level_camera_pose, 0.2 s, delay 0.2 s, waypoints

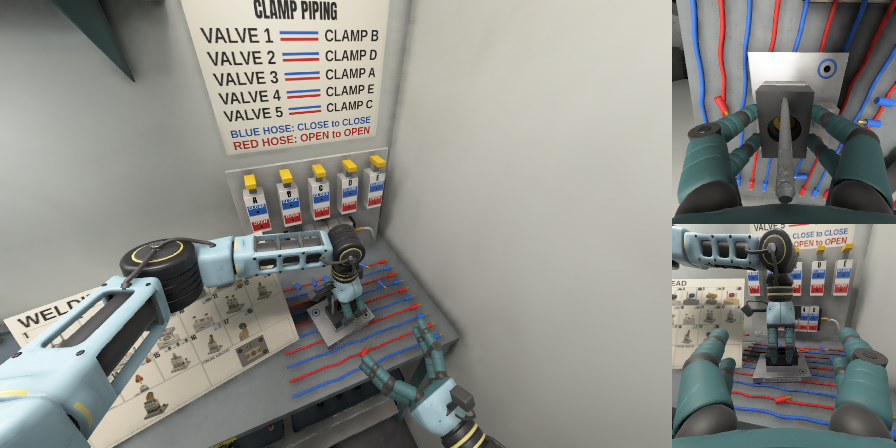R 112 458 204, -51 -7 86, 86 0 51, 112, tips 19 -66 131, 19 66 131, -19 66 131, -19 -66 131. L 20 550 343, 1 100 -1, -53 1 85, 47, tips 19 32 130, 19 -31 131, -19 -31 131, -19 32 131. Base. Camera 1469, 0 62 78, 100 0 0
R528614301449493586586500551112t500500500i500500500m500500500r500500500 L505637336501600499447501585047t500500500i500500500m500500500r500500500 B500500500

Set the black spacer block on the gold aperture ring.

R528615301448493585586499552112 L505638336501600499447501585028t500497500i500506498m500506498r500495498 B500499500
